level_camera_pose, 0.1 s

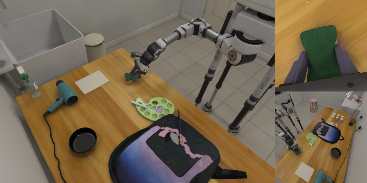R -31 821 826, -56 81 -16, -28 0 96, 49. Camera 846, 0 76 65, 100 0 0
R492705457444581484472500596049

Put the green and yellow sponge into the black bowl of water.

R494706451444581483472500596046
